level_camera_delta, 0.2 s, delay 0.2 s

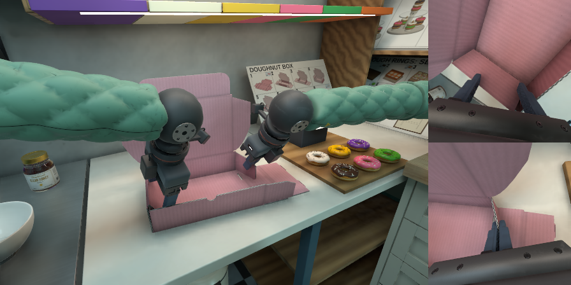R 83 309 542, -33 83 45, 81 0 59, 2. L -131 293 406, -31 91 29, 47 41 -78, 75. Base. Camera 354, -2 40 91, 100 4 0

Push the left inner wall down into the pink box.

R500500500500500500498 L499502499499501501501 B500500500
